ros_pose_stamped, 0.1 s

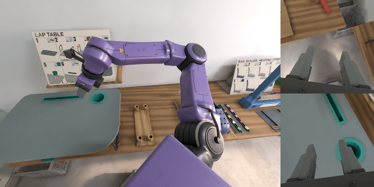R 496 -94 370, 47 36 -81, 61 -80 0, 44. L 338 474 401, 52 23 -82, 42 -91 1, 50. Base. Head -44 47. Camera 107 -55 679, 49 -47 -73, -69 -72 0
right_pose: {position: {x: 0.4955, y: -0.0940, z: 0.3705}, orientation: {x: -0.901, y: -0.305, z: -0.293, w: 0.098}}
right_gripper: {position: 0.0437}
left_pose: {position: {x: 0.3380, y: 0.4743, z: 0.4011}, orientation: {x: -0.932, y: -0.206, z: -0.291, w: 0.058}}
left_gripper: {position: 0.0496}
base: {forward: 0.0000, left: 0.0000, turn_left: 0.000}
head: {pan: -0.766, tilt: 0.819}

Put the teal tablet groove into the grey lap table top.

right_pose: {position: {x: 0.4923, y: -0.0945, z: 0.3722}, orientation: {x: -0.904, y: -0.303, z: -0.285, w: 0.096}}
left_pose: {position: {x: 0.3386, y: 0.4741, z: 0.4010}, orientation: {x: -0.932, y: -0.206, z: -0.291, w: 0.058}}
head: {pan: -0.765, tilt: 0.819}
